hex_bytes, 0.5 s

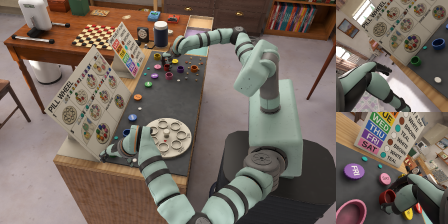R 2 851 1185, 0 100 0, -66 0 75, 33, tips 13 16 105, 18 61 105, 4 62 105. L -167 765 503, 0 100 0, 96 0 -27, 81, tips 13 10 103, 18 -89 104, 3 -89 105. Camera 881, 1 72 70, 100 -1 0

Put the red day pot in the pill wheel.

88D7656497F98167A1D2181D9437837F471D7B67FE78D7D6800800800800800800000800800800800800800800800800
